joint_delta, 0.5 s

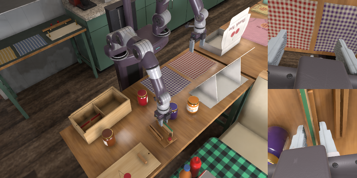R joints 4 57 22 72 0 29 -1, 518 -220 66, 0 0 -100, -5 -100 0, 28. L joints 16 7 15 128 0 31 -16, 328 264 282, 0 0 -100, 0 -100 0, 94. Torso joints 805. Base. Camera 1033 -702 1092, -60 36 -71, 60 79 -10

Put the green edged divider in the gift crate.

R500498502502506495495482
